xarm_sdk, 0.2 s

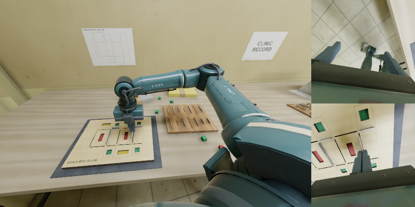R 428 -144 63, -1 0 -100, -49 -87 0, 1. L 360 369 127, 0 0 -100, 30 -96 0, 110. Base. Head -34 35. Camera 102 -50 426, 68 -46 -57, -56 -83 0
right.set_servo_cartesian([427.8, -144.3, 63.3, 179.9, 0.3, -29.3])
right.set_gripper_position(7)
left.set_servo_cartesian([360.3, 369.2, 127.1, -179.9, -0.2, 17.3])
left.set_gripper_position(850)
base.move(0.0, 0.0, 0.0)
head.move(-34.3, 34.5)

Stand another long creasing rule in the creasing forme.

right.set_servo_cartesian([429.1, -144.2, 60.4, 180.1, 0.2, -29.3])
right.set_gripper_position(0)
left.set_servo_cartesian([360.2, 369.3, 127.1, -179.9, -0.2, 17.3])
base.move(-0.1, -0.1, 0.0)
